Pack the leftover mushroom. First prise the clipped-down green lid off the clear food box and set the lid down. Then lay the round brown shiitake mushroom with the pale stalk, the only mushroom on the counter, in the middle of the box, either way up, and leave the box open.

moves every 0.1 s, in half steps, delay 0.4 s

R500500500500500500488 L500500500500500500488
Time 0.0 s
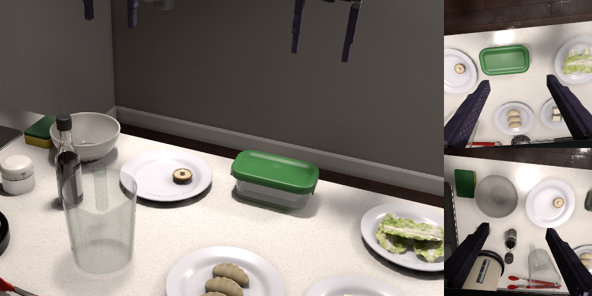C531 R455589512500600500594500465080e417547550 L552592489500600500594500466080e575555534

hold
R502502501 L501502498500502500500
R504502500501504498500 L501502498500504500500
R507504499502506496500e499498502 L501502498499504502500
R508504498503506495500e502494501 L501500498499506502500e503490504
R511504497503508495500 L504500497499510502500
R516504495504510493500e504492500 L505500496498512504500
R520506497505514491500 L502504496498514504500
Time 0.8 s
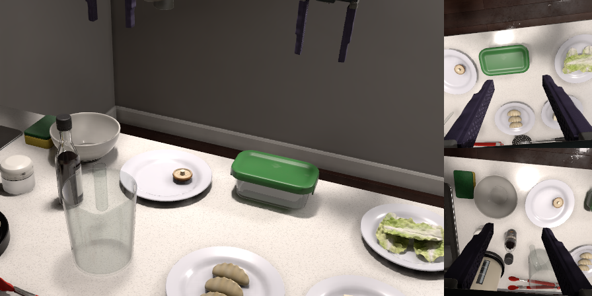C531 R455589512501600500593499464068e418547550 L552592489500600500593500464068e575555534

R521504495503516490500 L502504496498516504500
R523506494504516488500 L503504495498518504500
R526506493505516487500e509498496 L506504494498518504500
R529506493505518487500 L506504494497520505500
R532506495505522487500 L506504494497522505500
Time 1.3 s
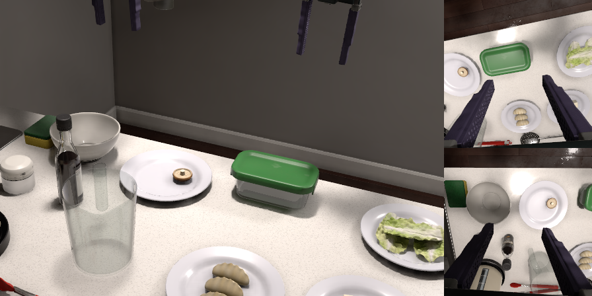C531 R458590512506600503590496457068e419546549 L552592488498600499590502457068e576553535

R534506495508522486500 L505504496497524505500
R536508492508524484500 L505504496497526505500
R537512490507524483500 L506506494497526505500
R536512492507526483500 L505506491497526505500
R538510493508526481500 L506506492496528507500
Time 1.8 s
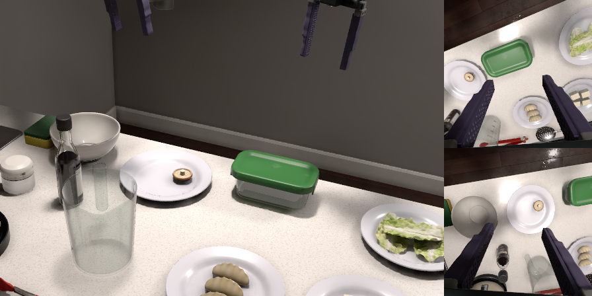C531 R466592510519598506580488441068e421547549 L553593487493600498580504440068e577553536

R541508490508526481500 L506504492496530507500
R541506490508528481500 L508506493496530507500
R541506490509528480500 L506506494497530505500
R540506489509528480500 L504506493497530505500
R541506488508528481500 L504504493496530507500
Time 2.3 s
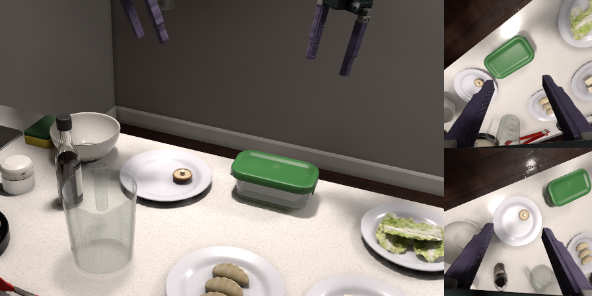C531 R474594508533594507565483426068e423551548 L555595485487599498565507424068e577553537

R541506488508530481500 L505504491496530507500
R542506489509530480500 L506506492496530507500
R538510488509528480500 L506506492496530507500
R538510488508528481500 L507506495496530507500
R535510489508528481500 L507504495497530505500
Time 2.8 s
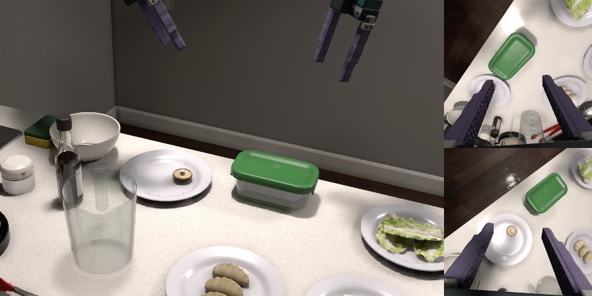C531 R485596506549587504541480411068e424555548 L556596484481598499542507409068e577554536

R536510487508526481500 L508504493497530505500
R536510487508526481500 L506504492497528505500
R535508489507524483500 L506504492497526505500
R535508489508524484500 L506504494497526505500
R532506490508522486500 L506504494497524505500
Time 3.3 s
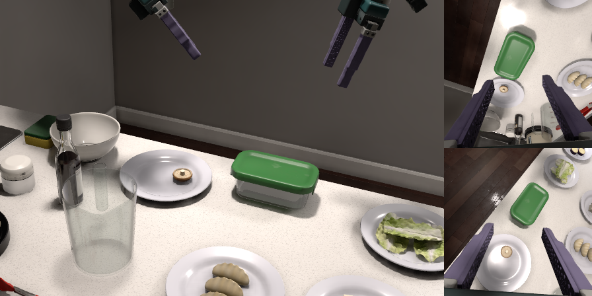C531 R496598502564576494511483402068e424562549 L558597482475597503513507401068e574555534

R531506489506522485500 L506504494495522504500
R528504490505520487500 L506504494497520505500
R525504491505518487500 L507506495498520504500
R523504492504516488500 L505504496498518504500
R518504492505516491500 L504502497498516504500
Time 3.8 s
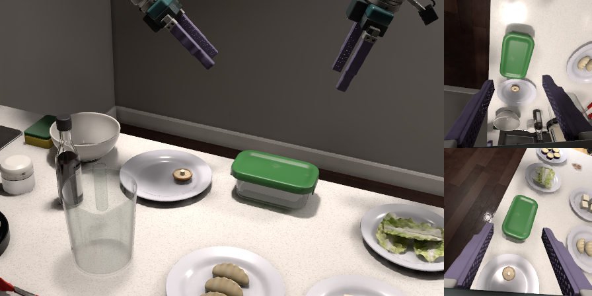C531 R505600500572568485489490401068e425567550 L560598480471595507490504401068e571555529

R515504492505514491500 L502502496498514504500
R514504496504510493500 L502502496499512502500
R511504497501508494500 L503502499499510502500
R508502498501508494500 L503500499497508501500
R505502498502506496500
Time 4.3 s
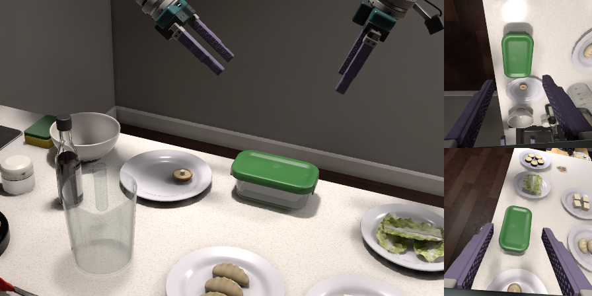C531 R511601497576561476473496404068e427571551 L561599479468594510473502404068e566554526

R503502499501504498500 L501500498500504500500
hold
hold
hold
R500502500
